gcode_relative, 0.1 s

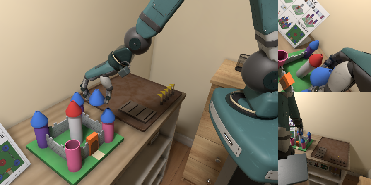R 516 -74 210, 2 1 -100, 98 -22 2, 47, tips 16 15 124, 22 77 126, 4 76 125. Base. Camera 402 454 557, -4 -86 -51, -100 -1 9

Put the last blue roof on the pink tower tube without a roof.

G91 G1 X10.8 Y22.4 Z-7.9 A0.1 B-0.1 C2.8 S31.8
